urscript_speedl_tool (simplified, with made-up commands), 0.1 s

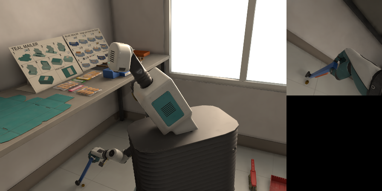R -397 1004 1320, -51 81 30, -70 -59 41, 5, tips 15 33 123, 16 62 125, 7 45 63, -10 43 56, -22 42 51. Base. Camera 1277, -2 38 92, 100 5 0

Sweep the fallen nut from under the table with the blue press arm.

speedl(in_tool([-0.019, 0.055, 0.040, 0.00, 0.00, 0.00]), a=5)
rq_move(255)
set_thumb([0.000, 0.000, 0.000])
set_index([0.000, 0.000, 0.000])
set_middle([0.000, 0.000, 0.000])
set_ring([0.000, 0.000, 0.000])
set_little([0.000, 0.000, 0.000])
set_base([-0.033, 0.053, 0.00])
